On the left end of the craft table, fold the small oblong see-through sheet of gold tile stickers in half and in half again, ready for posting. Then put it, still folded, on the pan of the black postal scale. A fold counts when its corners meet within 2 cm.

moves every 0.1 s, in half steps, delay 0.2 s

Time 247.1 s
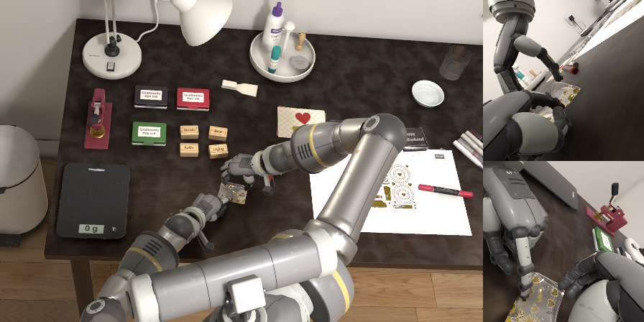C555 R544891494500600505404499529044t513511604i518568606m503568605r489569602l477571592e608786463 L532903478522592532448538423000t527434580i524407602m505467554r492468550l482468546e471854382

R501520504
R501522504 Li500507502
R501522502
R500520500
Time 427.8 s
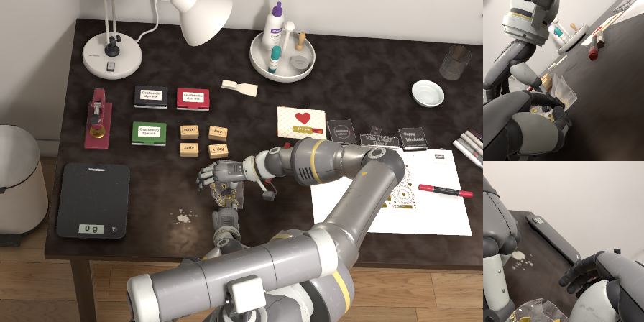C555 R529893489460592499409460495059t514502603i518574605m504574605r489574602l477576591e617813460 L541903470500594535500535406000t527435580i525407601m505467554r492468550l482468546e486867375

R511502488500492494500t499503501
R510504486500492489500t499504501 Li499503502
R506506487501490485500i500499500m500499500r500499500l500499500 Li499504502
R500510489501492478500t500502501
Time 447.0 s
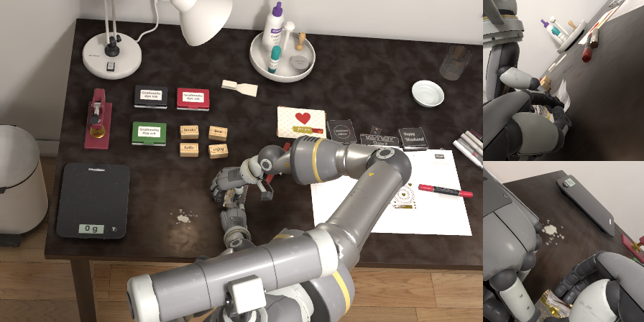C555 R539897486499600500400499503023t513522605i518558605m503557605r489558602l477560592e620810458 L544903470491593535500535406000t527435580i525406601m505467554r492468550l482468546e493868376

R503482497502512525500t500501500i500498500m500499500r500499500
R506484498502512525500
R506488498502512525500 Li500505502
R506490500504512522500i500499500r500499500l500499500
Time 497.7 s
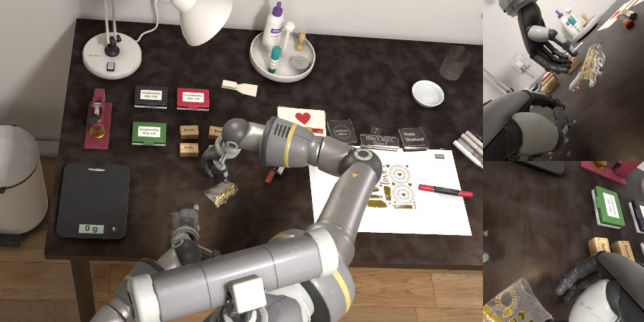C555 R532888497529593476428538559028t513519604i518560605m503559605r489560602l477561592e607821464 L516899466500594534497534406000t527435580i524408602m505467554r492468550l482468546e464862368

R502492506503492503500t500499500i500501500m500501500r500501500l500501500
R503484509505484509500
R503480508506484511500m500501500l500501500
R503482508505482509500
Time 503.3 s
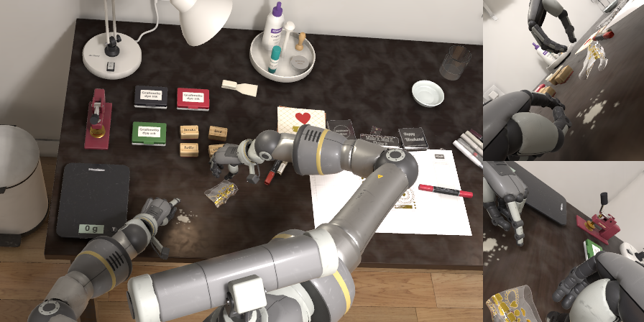C555 R534882493501600498409502542009t513529604i518550604m503551605r489551602l477553592e622809456 L500899471515593534460537416000t527435580i524408602m505467554r492468550l482468546e448839373

R492506484495528493500t501509497i500495499m500498499
R492510484495526493500
R492512484494524496500
R492512484494524496500t499493503i500504502m500501501
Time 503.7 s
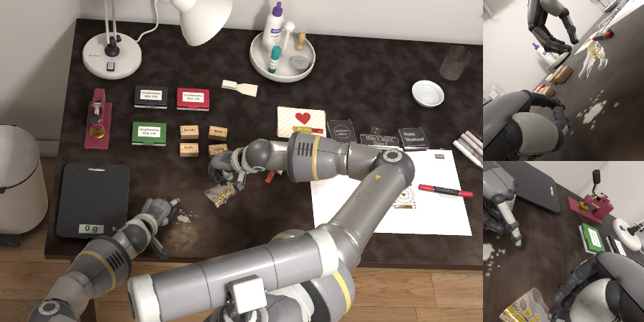C555 R533883489506600494421509561000t514535602i518546604m503550604r489551602l477553592e621811458 L500899471514593534460537416000t527435580i524408602m505467554r492468550l482468546e448839373

R492510484494524494500t499494502i500503501
R495514485496522495500
R494520489499514498500t500497500i500502500m500501500r500501500l500501500
R497524492500508500500t500496501i500504500m500502500r500502500l500502500e489506506
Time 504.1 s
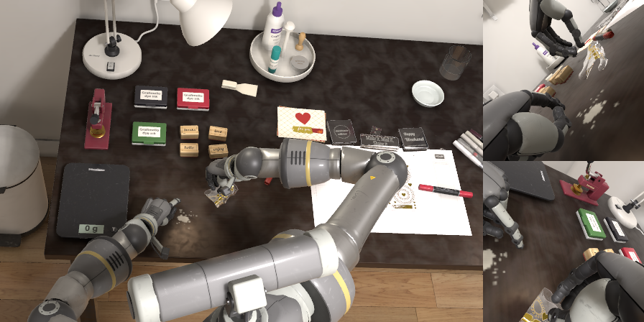C555 R531886485508599489433514573007t513530604i518549605m503551605r489551602l477553592e618815459 L500899471515593534460537416000t527435580i524408602m505467554r492468550l482468546e448839373

R499524496t500496501m500502500r500503500l500503500e493504505
R498518501r500502500
R499516498
R500512500
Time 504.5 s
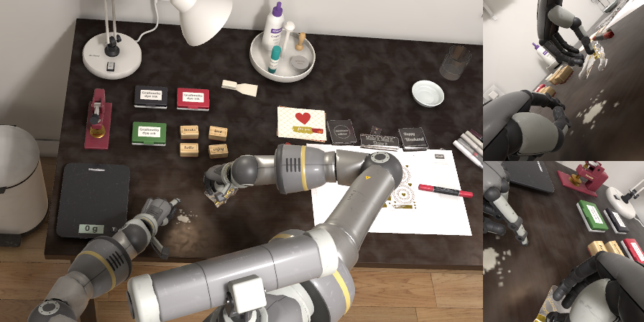C555 R531891484508599489436514576013t513526604i518552605m503553605r489553602l477555592e616817460 L500899471515593534460537416000t527435580i524408602m505467554r492468550l482468546e447839373

R502514499
R502514499
R500512500
R500510500
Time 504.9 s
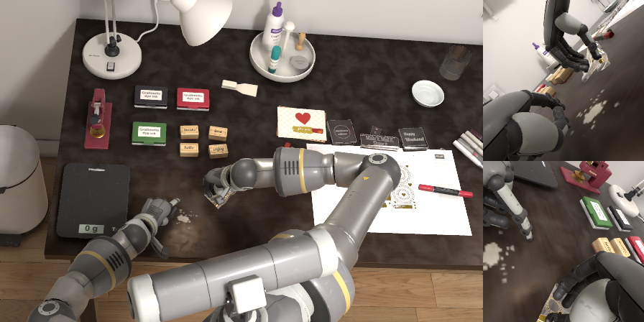C555 R531894484508599489436514576014t513526605i518553605m503553605r489554602l477556592e616819460 L500899471514593534460537416000t527435580i524408602m505467554r492468550l482468546e447839373

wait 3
Rm500501500
hold
Rt500499500
L500498500
Rm500500501
hold
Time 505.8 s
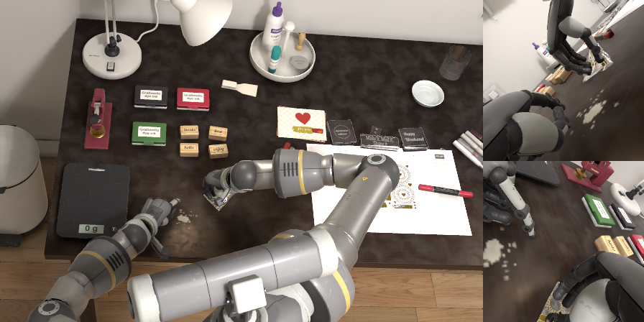C555 R531895484508599489436514576015t513526604i518553605m503553605r489554602l477556592e616819460 L500899471515593534460537416000t527435580i524408602m505467554r492468550l482468546e447839373

hold
hold
R500504500500498500500
R500508500499496498500
R500510500497496499500
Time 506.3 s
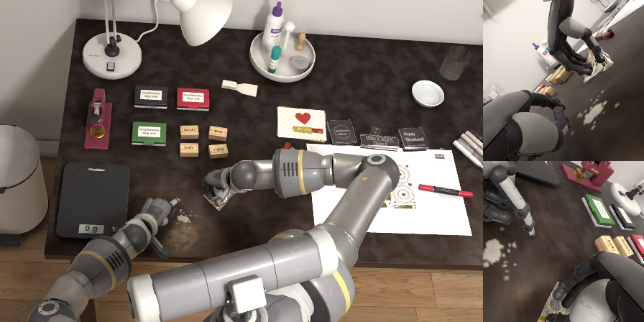C555 R531895484508599489436514575015t513525604i518553605m503553606r489554602l477556592e616819460 L500899471515593534460537416000t527435580i524408602m505467554r492468550l482468546e447839373

R500508500497496499500
R500508500497496497500m500501500
R500506500497496497500t500498500i500502500m500503499r500502500l500502500
R504504499499496498500t500497500i500503501m500504500
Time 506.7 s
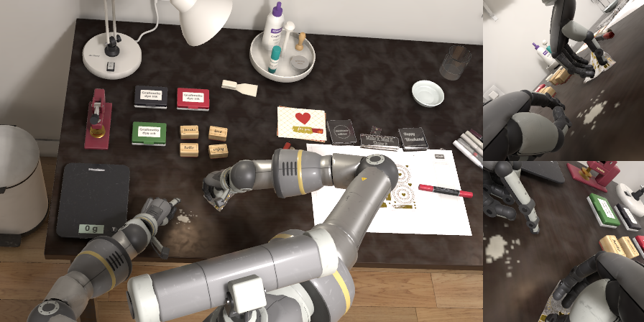C555 R531896484510599487433516573015t513525604i518553605m503553605r489554602l477556592e615820460 L500899471514593534460537416000t527435580i524408602m505467554r492468550l482468546e447839373

R505504496501498502500
R507504495504498505500t500494500i500507501m501507501r500505500l500504500
R507506495506498506500m501507500r500504500
R507506495508498506500t500495500i499506500
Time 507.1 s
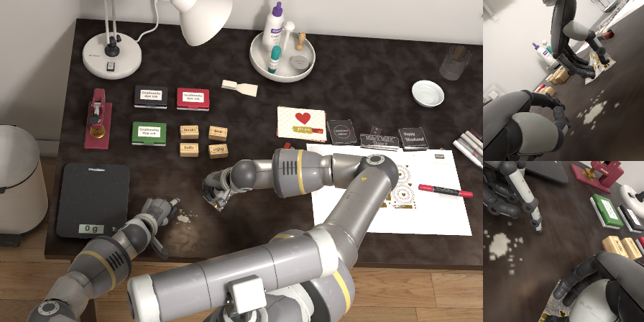C555 R531896483509599489432514571021t513522604i518555606m503556605r489557602l477558592e616819460 L500899471515593534460537416000t527435580i524408602m505467554r492468550l482468546e447839373

R506508498509500507500i499506500m500505501
R504508499507500508500t500499500
R502508499507500508500t500504500i500499500m499502501r500497500l500497500 L500500500
R502508499t500510499i500495500m500499501r500495500l500495500
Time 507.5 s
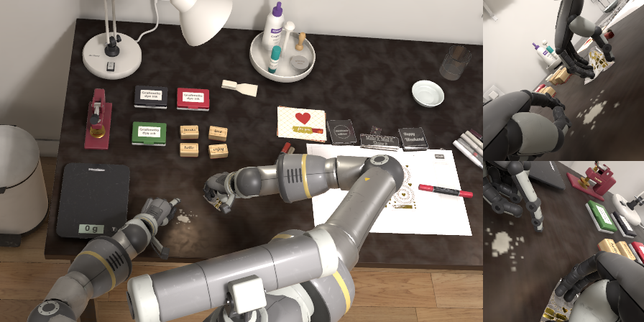C555 R532897483503600495430506571029t513518604i517559605m504561604r489559602l477561592e618818459 L500899471515593534460537416000t527435580i524408602m505467554r492468550l482468546e447839373

Rt501512498i500494499m500498500
Ri500494499
Rm500498500r500498500l500498500
Rt500503499i500499500
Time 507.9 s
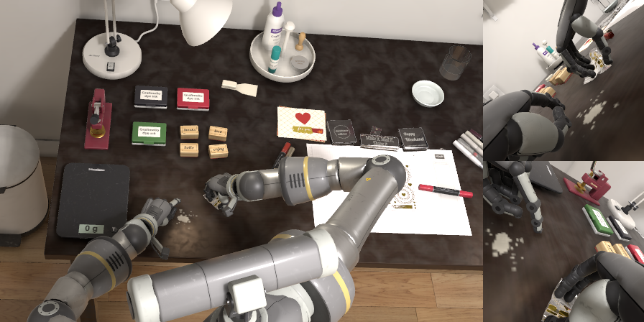C555 R532897483501600497430503572019t514525603i517554604m504560604r489554603l476555592e619817458 L500899471515593534460537416000t527435580i524408602m505467554r492468550l482468546e447839373

R500508500t500506499i500497500m500498500
R499508503500500500500
Rt500507498m500498500r500498500
R499506503t500508498i500497499m500497500l500499500
R499506503r500498500
R497506503
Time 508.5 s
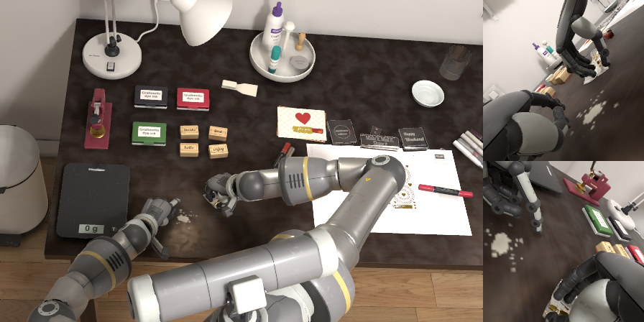C555 R532897483501600498430502571016t514527603i517552605m504558604r489553603l476555592e618818458 L500899471515593534460537416000t527435580i524408602m505467554r492468550l482468546e447839373

Ri500498500l500499500
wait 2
Ri500498499m500498500r500499500
Rt499507498l500499500
R501506502
R499504503
R499504503497500499500i500498500
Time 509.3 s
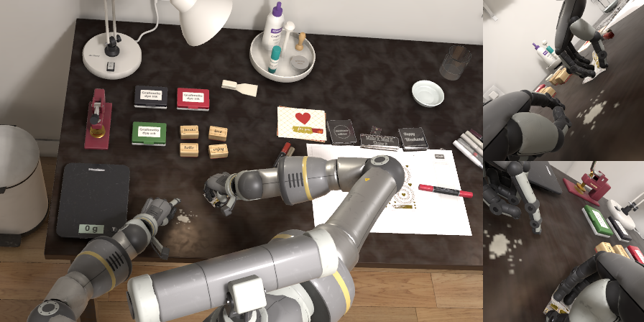C555 R531897484501600498430502571013t514528603i517551604m503556604r489551602l476552592e618818458 L500899471514593534460537416000t527435580i524408602m505467554r492468550l482468546e447839373

R497504503
R497502503
R497502503i500497499r500499500
R497502503m500499500
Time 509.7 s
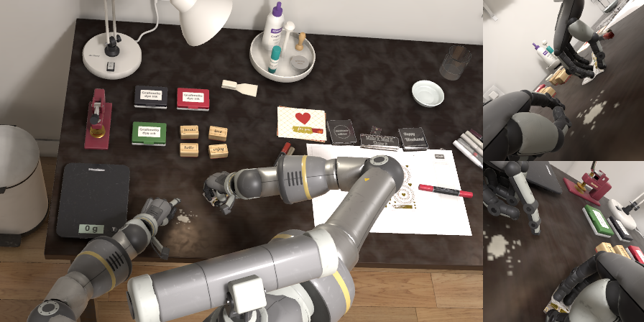C555 R531897484501600497430503571012t514529603i517551604m503556604r489551602l476552592e618818459 L500899471514593534460537416000t527435580i524408602m505467554r492468550l482468546e447839373

R499500503
hold
R501500502l500499500
R501498502
hold
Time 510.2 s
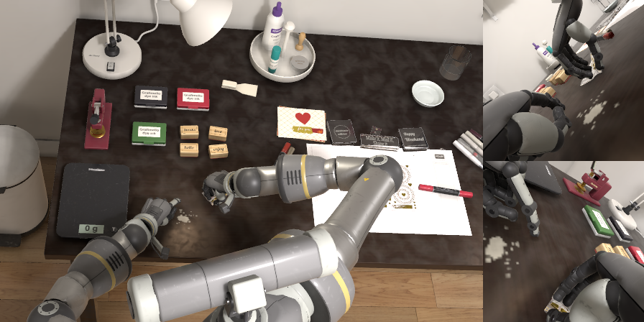C555 R530897485501600497430503571010t514529603i517551604m503555604r489551603l476552592e617819459 L500899471514593534460537416000t527435580i524408602m505467554r492468550l482468546e447839373

Rm500499500
R500500500
hold
Rt500505499
hold
Rr501498500
Ri500497500
Rt500510497i500494499m500498500l500499500
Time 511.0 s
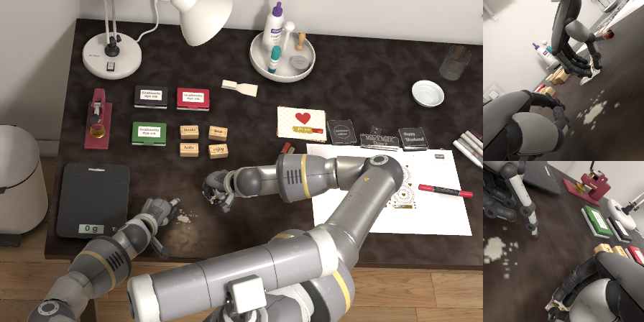C555 R530896485501600497430503571008t514531603i517551604m503554604r489551603l476551592e618818459 L500899471514593534460537416000t527435580i524408602m505467554r492468550l482468546e447839373

R500500500t501517493i500490497m500496499r500498499
Rt501517493i500489496m500495499l500498500
R500500500t501516493i500489496r500497499
Rm500497499l500498500
Ri499489496r500497500
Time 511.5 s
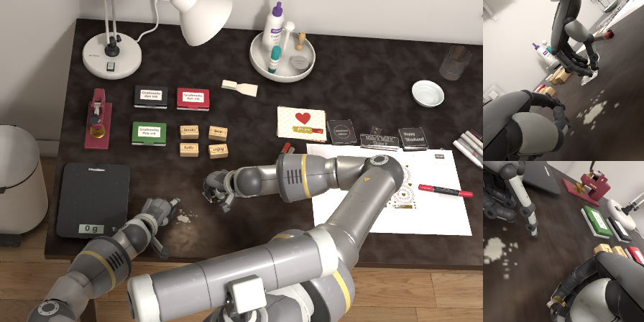C555 R530896485501600497430503571000t514537602i517549605m503549603r489548603l476548592e618818459 L500899471514593534460537416000t527435580i524408602m505467554r492468550l482468546e447839373

Rt501514493i499488496m500497499r500497500l501498500
hold
R500500500t501515493
Rm500497499r500497499l500499500
Ri500488495
hold
Rt501516492
hold
Rt500514494i499488496
R500496500t500512495i499490496m500499500
R500490500t500510496i499491497
